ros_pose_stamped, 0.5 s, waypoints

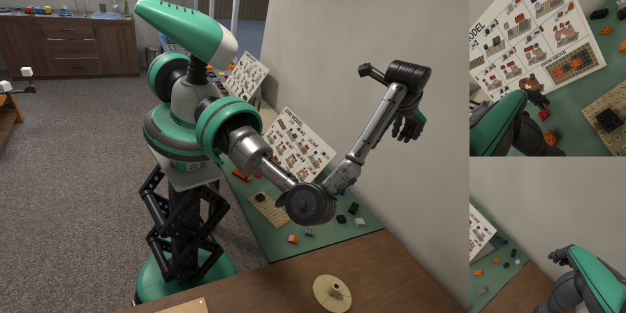R 331 -484 527, 0 0 -100, 100 0 0, 96, tips 15 -12 123, 21 106 124, 4 106 125, -13 107 122, -28 104 102. L 300 -52 68, 0 -2 -100, -100 -4 0, 84, tips 15 3 124, 24 -97 125, 6 -96 126, -10 -41 66, -21 -39 60. Base. Camera -372 -743 884, 49 63 -60, 83 -54 11
right_pose: {position: {x: 0.3306, y: -0.4842, z: 0.5265}, orientation: {x: -0.707, y: -0.708, z: -0.002, w: 0.000}}
right_gripper: {position: 0.0960}
right_thumb: {thumb_x: 0.0150, thumb_y: -0.0120, thumb_z: 0.1231}
right_index: {index_x: 0.0211, index_y: 0.1056, index_z: 0.1242}
right_middle: {middle_x: 0.0039, middle_y: 0.1062, middle_z: 0.1253}
right_ring: {ring_x: -0.0125, ring_y: 0.1067, ring_z: 0.1216}
right_little: {little_x: -0.0282, little_y: 0.1044, little_z: 0.1022}
left_pose: {position: {x: 0.3000, y: -0.0521, z: 0.0677}, orientation: {x: 0.721, y: -0.693, z: 0.004, w: 0.006}}
left_gripper: {position: 0.0843}
left_thumb: {thumb_x: 0.0149, thumb_y: 0.0030, thumb_z: 0.1244}
left_index: {index_x: 0.0240, index_y: -0.0965, index_z: 0.1252}
left_middle: {middle_x: 0.0063, middle_y: -0.0960, middle_z: 0.1257}
left_ring: {ring_x: -0.0099, ring_y: -0.0405, ring_z: 0.0657}
left_little: {little_x: -0.0212, little_y: -0.0392, little_z: 0.0597}
base: {forward: 0.0000, left: 0.0000, turn_left: 0.000}

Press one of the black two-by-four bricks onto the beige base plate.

right_pose: {position: {x: 0.3307, y: -0.4841, z: 0.5269}, orientation: {x: -0.707, y: -0.708, z: -0.001, w: 0.000}}
left_pose: {position: {x: 0.3500, y: 0.1478, z: 0.0739}, orientation: {x: 0.685, y: -0.728, z: 0.000, w: 0.003}}
left_thumb: {thumb_x: 0.0150, thumb_y: 0.0023, thumb_z: 0.1243}
left_index: {index_x: 0.0240, index_y: -0.0967, index_z: 0.1252}
left_middle: {middle_x: 0.0063, middle_y: -0.0962, middle_z: 0.1257}
left_ring: {ring_x: -0.0099, ring_y: -0.0405, ring_z: 0.0658}
left_little: {little_x: -0.0211, little_y: -0.0392, little_z: 0.0597}
